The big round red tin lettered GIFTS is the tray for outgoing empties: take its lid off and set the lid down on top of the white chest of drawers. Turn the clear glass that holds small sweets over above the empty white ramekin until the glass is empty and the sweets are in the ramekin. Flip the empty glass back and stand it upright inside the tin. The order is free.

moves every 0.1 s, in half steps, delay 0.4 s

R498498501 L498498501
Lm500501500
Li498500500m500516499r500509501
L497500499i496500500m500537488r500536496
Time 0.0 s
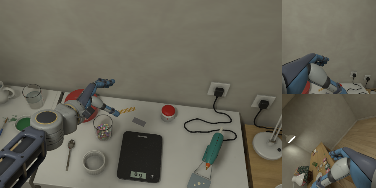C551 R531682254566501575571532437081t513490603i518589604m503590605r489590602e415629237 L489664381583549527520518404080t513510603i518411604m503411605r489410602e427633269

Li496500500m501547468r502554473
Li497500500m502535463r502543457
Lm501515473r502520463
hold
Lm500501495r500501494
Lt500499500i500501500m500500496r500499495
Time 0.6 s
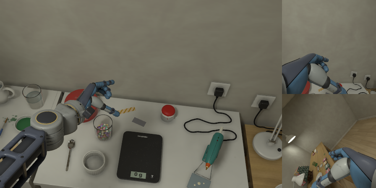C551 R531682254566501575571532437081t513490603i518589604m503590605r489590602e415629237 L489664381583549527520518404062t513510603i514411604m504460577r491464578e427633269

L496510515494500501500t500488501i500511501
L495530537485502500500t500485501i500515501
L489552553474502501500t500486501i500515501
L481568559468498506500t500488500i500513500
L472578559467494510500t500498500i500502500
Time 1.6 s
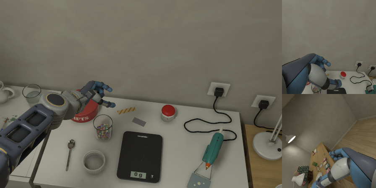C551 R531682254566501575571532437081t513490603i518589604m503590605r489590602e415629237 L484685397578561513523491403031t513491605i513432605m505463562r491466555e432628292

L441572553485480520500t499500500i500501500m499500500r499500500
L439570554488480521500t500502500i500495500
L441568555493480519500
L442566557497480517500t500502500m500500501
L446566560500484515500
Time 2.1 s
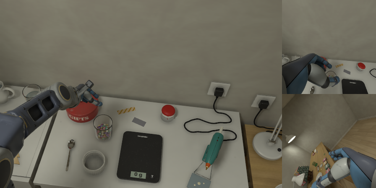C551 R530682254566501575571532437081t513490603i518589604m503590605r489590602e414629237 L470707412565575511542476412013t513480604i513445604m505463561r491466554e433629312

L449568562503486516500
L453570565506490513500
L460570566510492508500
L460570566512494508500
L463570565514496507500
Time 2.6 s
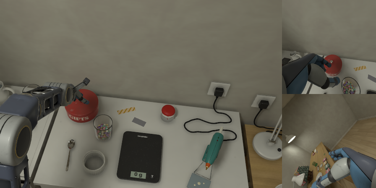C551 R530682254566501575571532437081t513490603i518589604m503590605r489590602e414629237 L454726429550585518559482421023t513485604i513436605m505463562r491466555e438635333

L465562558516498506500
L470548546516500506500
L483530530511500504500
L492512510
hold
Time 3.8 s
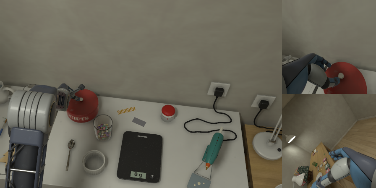C551 R530682254566501575571532437081t513490603i518589604m503590605r489590602e414629237 L442749451542585533563499422023t513485604i513436605m505463562r491466555e442652358

L500502500
L505514506
L510528513
L514536516e529530526
L515538513501498502500e531532525
L511534510e521528521
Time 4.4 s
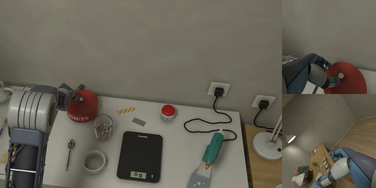C551 R530682254566501575571532437081t513490603i518589604m503590605r489590602e414629237 L443750451542585533563499422023t513485604i513436605m505463562r491466555e442653359

L505528506e512522517
L502520504e506516513
L499512503e503510507
L498506501e502506504
Le500502500
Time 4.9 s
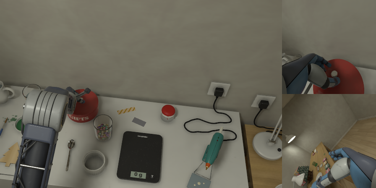C551 R531682254566501575571532437081t513490603i518589604m503590605r489590602e415629237 L446760455541585533564500423023t513485604i513436605m505463562r491466555e448660365

L499498498
hold
Lt500495500i500503500
hold
Lt500495500
Lt500496500i500503500
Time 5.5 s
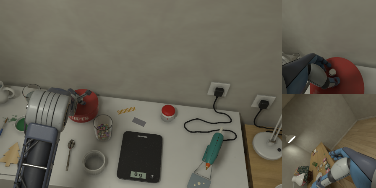C551 R531682254566501575571532437081t513490603i518589604m503590605r489590602e414629237 L446762455541585534564500423023t513485604i513436605m505463562r491466555e448662366

Lt500497500
Lt500497500
Lt500501500i500503501
Lt500502500i499503501
Li499503500
Li500506500
Li500506500
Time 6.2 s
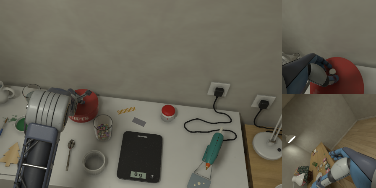C551 R531682254566501575571532437081t513490603i518589604m503590605r489590602e414629237 L446762455541585534564500423014t513479604i513441605m505463562r491466555e448662366

Li500505500
Li501506500
Li501506500
Lt500497500i501504499
Lt500490498i501509496m500500498r500500499
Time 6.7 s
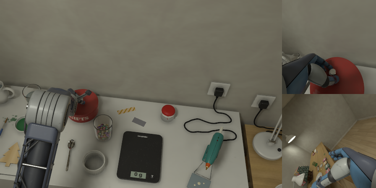C551 R531682254566501575571532437081t513490603i518589604m503590605r489590602e414629237 L446762455541585534564500423012t513481604i513448606m505463562r491466555e448662366

Lt501487497i502511495m500500497r500500497
hold
Lt501487497i502512496m500500497
L497498499t501486497i502513495r500500498
Lm500500497r500500498
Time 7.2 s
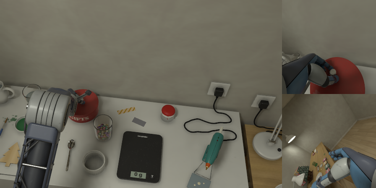C551 R531682254566501575571532437081t513490603i518589604m503590605r489590602e414629237 L446762455540585533564500423009t513479604i513452605m505463561r491466554e448662366

Li502513495r500500498
Lt501486496m500500497r500500498
L497496499
L498480501m500500498r500499498
L498462501m500500498r500499498
L498448501t501485495i502515494m500500498
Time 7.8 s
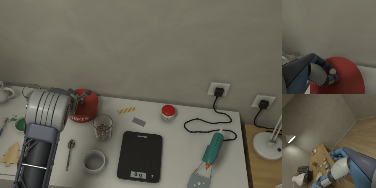C551 R531682254566501575571532437081t513490603i518589604m503590605r489590602e414629237 L446762455541585533564500423008t513478604i513452605m505463556r491466550e448662366

L499446498i503515494m500499498r500499499
L499462498t502483495i503516493r500499499
Lt502481494i503518492
Lt502479493i503519491
hold
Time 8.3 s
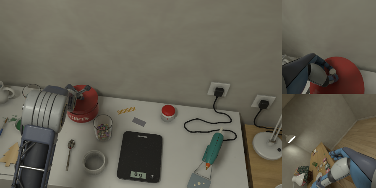C551 R531682254566501575571532437081t513490603i518589604m503590605r489590602e414629237 L446752455540585534564500423008t512478604i513452605m505462553r491465548e447656361

L502496499t504480494
L515482493499504498500
L535470484499508498500
L554470473500512500500
L575476466500516500500t505480493i503516493
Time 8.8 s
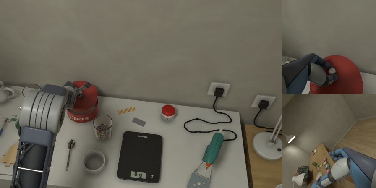C551 R530682254566501575571532437081t513490603i518589604m503590605r489590602e414629237 L446751455540585534564500423004t511475603i515455604m505462552r491464547e447655360

L586482461500520500500
L589486460500522500500
L592490461502522499500
L594492460500522500500
L592494461500522500500
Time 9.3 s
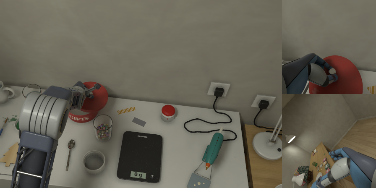C551 R531682254566501575571532437081t513490603i518589604m503590605r489590602e414629237 L463744448545585528553500415005t512476604i514455604m505462552r491464547e451650353

L592496461499522498500i503515494
L592498461499522498500
L593498458500522500500
L593500458500522500500
L594502460500524500500
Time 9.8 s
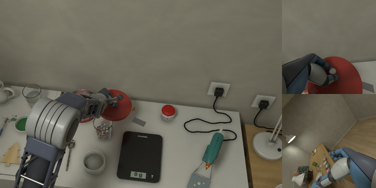C551 R531682254566501575571532437081t513490603i518589604m503590605r489590602e414629237 L489743437550585518535500406005t513477604i514455604m505462552r491464547e458648347

L592504461500524500500
L592506461499524498500
L594510460501524497500
L590512461502522499500t507478492i503514494
L590516461500522500500
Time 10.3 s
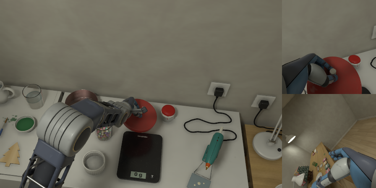C551 R531682254566501575571532437081t513490603i518589604m503590605r489590602e414629237 L516744425552585507513500401006t511477604i514455604m505462552r491464547e466649344

L588524462500522500500
L585534464500520500500
L580544464499516498500
L564560471499510498500e558548502
L546572479e561554499
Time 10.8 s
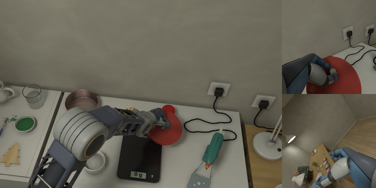C551 R531682254566501575571532437081t513490603i518589604m503590605r489590602e414629237 L542749414553585496492500400006t511478604i514456604m505462552r491464547e475655345

L525570487e546550504
L508560494502500499500e528542509
L501542497
L499528498t505482495i502510496
L497516499t501494499i501504499
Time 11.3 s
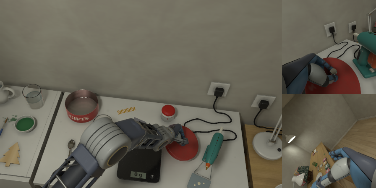C551 R531682254566501575571532437081t513490603i518589604m503590605r489590602e414629237 L557766407552585491483499401006t512477604i514455604m505462552r491464547e488668346

Lt498501500i499500500
Lt498503500i499498500
Lt498505500i499496500
Lt499514500i499480500m500501504r500501504
Lt499514499i499478499m500502506r500502505
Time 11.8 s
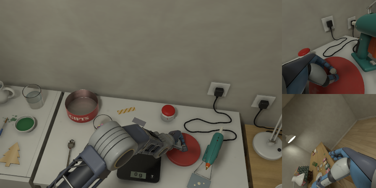C551 R531682254566501575571532437081t513490603i518589604m503590605r489590602e414629237 L558773407553584491483500401008t514478604i514454605m505462552r491464547e491673348

Lt500507500i499484500m500501504r500502506
L498498501t500498500i500496500m500500505r500501504
Li500502501m500500505r500500503
Lt500496500r500500502
hold
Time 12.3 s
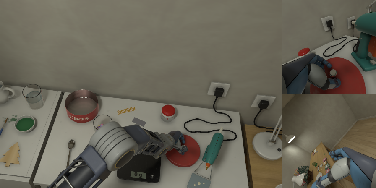C551 R531682254566501575571532437081t513490603i518589604m503590605r489590602e414629237 L558773407553585491483500401031t512492604i513433605m505464557r491466552e491673348

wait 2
L497490499
L497478499
L492456501
L481436502499498498500
L461422502499496494500
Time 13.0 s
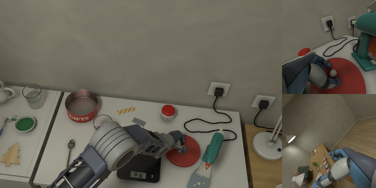C551 R531682254566501575571532437081t513490603i518589604m503590605r489590602e414629237 L558773407553585491483500401026t512488604i513435605m505464562r491466555e491672348

L442420502500494489500
L425428503501492487500
L412438505501492487500
L404450506499494487500
L400460508499494487500
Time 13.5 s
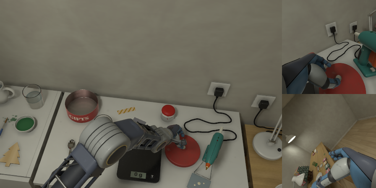C551 R531682254566501575571532437081t513490603i518589604m503590605r489590602e414629237 L552758408555583492486500401026t512488604i513435605m505464562r491466555e480660346

L396468508500494489500
L393474507500494489500
L391482507500494489500
L390488510500494489500
L390492510500494489500
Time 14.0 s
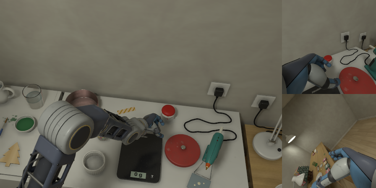C551 R531682254566501575571532437081t513490603i518589604m503590605r489590602e414629237 L528744410565576497493502400026t512487604i513435605m505464562r491466555e457647347

L393496511500494489500
L394502513498494490500
L392508514500494489500
L392516514500494489500
L394524517499494487500
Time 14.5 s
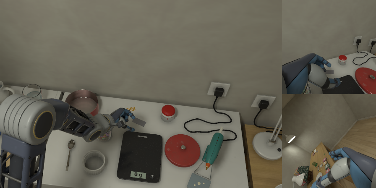C551 R531682254566501575571532437081t513490603i518589604m503590605r489590602e414629237 L498740412573569501499502400026t512487604i513435605m505464562r491466555e437643347

L401532518501492487500e458528534
L410538519501492487500e482534543
L431542518499492487500e493540547
L454542514499492487500e488542543
L477526508
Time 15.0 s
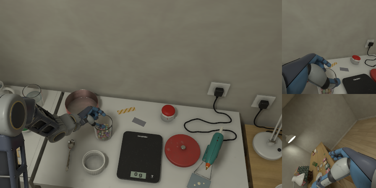C551 R530682254566501575571532437081t513490603i518589604m503590605r489590602e414629237 L470745417579561505506501400026t512487604i513435605m505464562r491466555e422648353

hold
hold
L499498498
hold
Lt500505501i500493499m500499504r500500501
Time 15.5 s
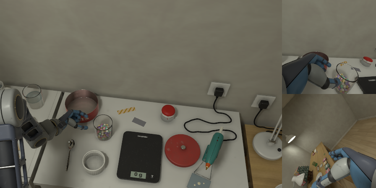C551 R530682254566501575571532437081t513490603i518589604m503590605r489590602e414629237 L457754421584553509511500401026t512487604i513435605m505464562r491466555e420656362

Lt500519499i501477496m499490520r500500511
Lt500532493i503464489m498461534r498479536
Lt500533489i505466487m498434525r498447540
Lt500526486m499437507r497425518
Lt501514489i502489493m500461493r500442497
hold
Lt500502497r501491494
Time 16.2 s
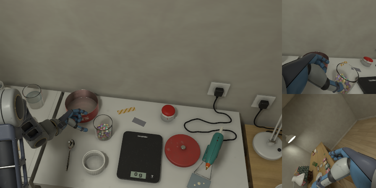C551 R530682254566501575571532437081t513490603i518589604m503590605r489590602e414629237 L457754421584553509511500401074t512511602i514406599m504442593r490459582e420655362

L502500499t500498502i500505504m500504504r500503503
L516510502t500496504m500504504r500504504
L534522502t500496504i500505504m500505504r500505504
L546530504t500496503i500504503m500505503r500504503
L550532504i500505504m500505504r500505504
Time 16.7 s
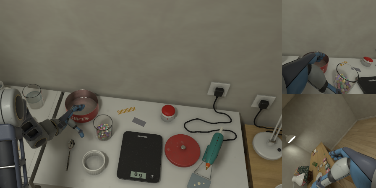C551 R530682254566501575571532437081t513490603i518589604m503590605r489590602e414629237 L457754421584553510511500401080t513531589i517390590m503390591r490390588e420655362

L547528503t500498502m500505504
L538524502t500496504i500509506m500509506r500509506
L528518503t500490506i500506504m500506504r500506504
L519510503t500490506i500507504m500506503r500506504
L509504500t500491505i500505503m500505503r500505502
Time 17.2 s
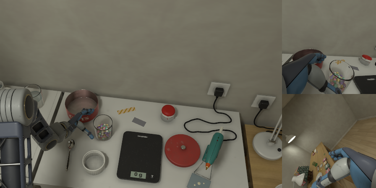C551 R530682254566501575571532437081t513490603i518589604m503590605r489590602e414629237 L468761422584553509511500401080t513525594i517399597m503398598r490398595e426662368

Lt500496501i500507503m500503501
L499500498t500490502i500512504m500505501r500506501
Lt500486502i500513503m500506500
Lt501478503i500515503m500508501r500503501
Lt501481502i500512501
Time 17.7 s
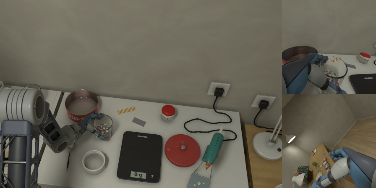C551 R530682254566501575571532437081t513490603i518589604m503590605r489590602e414629237 L474764422584553510511500401080t513514602i517407603m503407604r490407601e429664370

Lt501477502i500519501m500512501r500509500
Lt500474501i500520501
Lt500472501m500509500r500508500
Li499520500m500507500
Lt501466500i499525498m500512499r500508500
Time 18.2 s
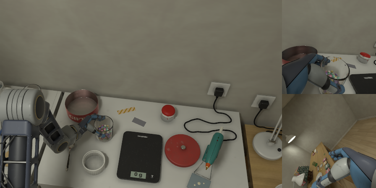C551 R530682254566501575571532437081t513490603i518589604m503590605r489590602e414629237 L474765422584553509511500401073t513503604i517418606m503417605r490412602e429664370

hold
L499486498
L499462498
L500442500
L498430501
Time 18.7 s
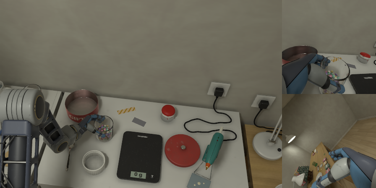C551 R530682254566501575571532437081t513490603i518589604m503590605r489590602e414629237 L474765422584553509511500401070t513504605i517421605m503421605r490424602e429664370

L497442499
L497470499
L497492499
hold
hold
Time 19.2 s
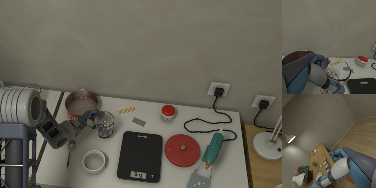C551 R531682254566501575571532437081t513490603i518589604m503590605r489590602e414629237 L474752422584553510511500401069t512504605i517422605m503422605r489425602e429654361

hold
hold
L497520499t503466501i500522499m501509500
L499542498
L500548500
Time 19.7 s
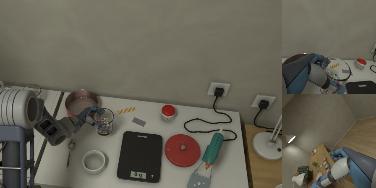C551 R530682254566501575571532437081t513490603i518589604m503590605r489590602e414629237 L474751422584553509511500401069t512504605i517422605m503422605r489425602e429654361

L500544500
L497534499
L497524499t502475502i500517500m501507500r500503500
L497510499t500492502i500506501m500502500r500501500
Lt500501500i500499500m500499500r500499500
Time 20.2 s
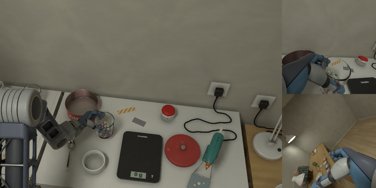C551 R531682254566501575571532437081t513490603i518589604m503590605r489590602e414629237 L474760422584553509511500401070t512504605i517421605m503422605r489425602e429661368

Lt500502499i500497500m500497500r500496500
Lt501503499i500496500m500495500r500495500
Lt501512494i500484495m500484497r500483497
Lt501513494i500487496
Lt500505497i500492497m500491497r500489498
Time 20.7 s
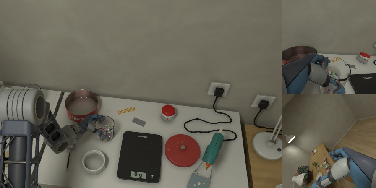C551 R530682254566501575571532437081t513490603i518589604m503590605r489590602e414629237 L474764422584553509511500401075t512507604i517419605m503420605r489424602e429664370

Lt501500500r500494499
Lt500498501m501500500r500497500
hold
hold
hold
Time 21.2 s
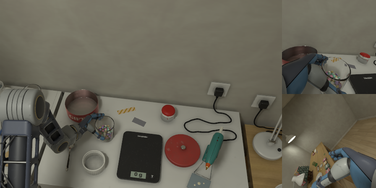C551 R530682254566501575571532437081t513490603i518589604m503590605r489590602e414629237 L474764422584553509511500401080t513517599i517405601m503405602r489407599e429664370

L504500498t500499500i500502501r500502501
L507500497t500495502i500505502m500501501r500505503
L508500494t500497502i500505503m500505503
L505498496t500497502
L502498499i500501500m500501500
Lt500497500i500502500m500500499r500504500
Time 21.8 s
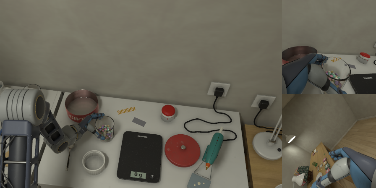C551 R530682254566501575571532437081t513490603i518589604m503590605r489590602e414629237 L474764422584553509511500401080t513515600i517406602m504405602r489405600e430664370

Lt500494501i500504501m500503500r500505500
L499498498t500493502i500505502r500505500
Lt500502500i500500501r500504500
Lt500502501i500503501m500507501r500505500
Li500502500r500505500
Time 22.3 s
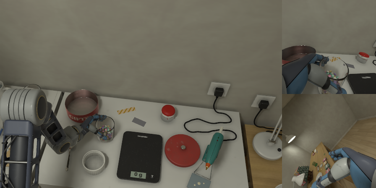C551 R530682254566501575571532437081t513490603i518589604m503590605r489590602e414629237 L476765421584553509511500401080t513510603i517411604m504409604r489412602e431664370

Lt500498501i500502501r500505500
Lt500501499m500505500r500505500
Lr500505500
Li500501500m500505499r500505500
Lt500502500i500499500m500505500r500505500
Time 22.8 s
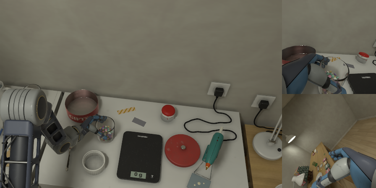C551 R530682254566501575571532437081t513490603i518589604m503590605r489590602e414629237 L476765421584553509511500401080t513510603i517415605m504417605r489419602e431664370

Lm500505500r500505500
Lt500503498i501489495m500484498r500478497
Lt499507496i500489495m499475494r501478497
L498498496t500506496i500490495
L498498490t500504498i500493496m500492497r500491496
